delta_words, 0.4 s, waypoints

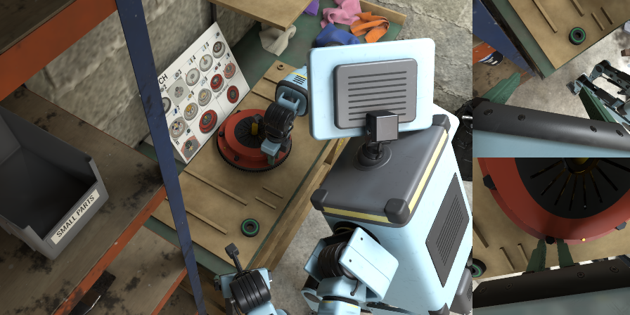R 123 1164 807, 0 100 0, 53 0 85, 21. L 11 1083 381, -9 88 47, 98 0 19, 110. Base. Camera 1237, 0 82 57, 100 0 0

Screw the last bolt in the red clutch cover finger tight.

R right 0 tipaway 0 close 21 L right 0
